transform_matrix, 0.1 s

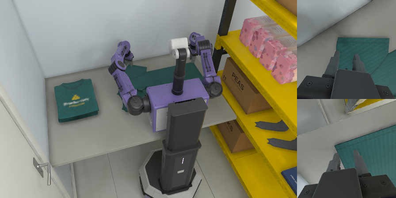R 613 -348 51, -5 0 -100, -100 8 5, 36. L 694 168 53, 16 -16 -97, -62 -78 3, 36. Base. Camera -900 418 1423, 64 -17 -75, -25 -97 0
right matrix: -0.085 -0.995 -0.048 0.613 -0.996 0.085 0.003 -0.348 0.002 0.048 -0.999 0.051; gripper: 0.036
left matrix: 0.768 -0.621 0.156 0.694 -0.601 -0.783 -0.160 0.168 0.221 0.030 -0.975 0.053; gripper: 0.036
base: 0.000 0.000 0.000

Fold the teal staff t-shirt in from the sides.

right matrix: 0.032 -0.998 -0.048 0.625 -0.999 -0.032 -0.003 -0.349 0.001 0.048 -0.999 0.038
left matrix: 0.841 -0.503 0.200 0.707 -0.476 -0.863 -0.171 0.173 0.259 0.048 -0.965 0.040
